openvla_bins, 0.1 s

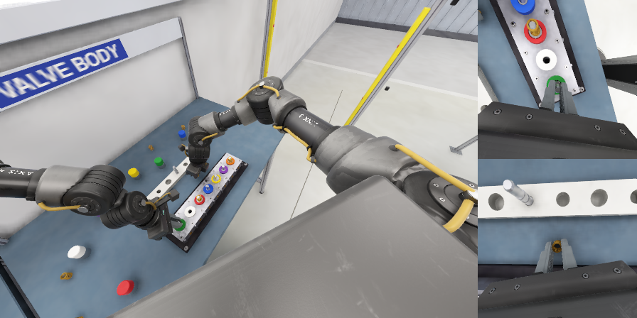R -198 68 748, -26 50 83, 34 -76 56, 17. L -215 221 554, 25 48 84, 43 72 -55, 10. Base. Camera 657, 0 -60 -80

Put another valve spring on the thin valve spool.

128 128 128 128 128 128 0 128 129 130 128 128 128 1 128 128 128
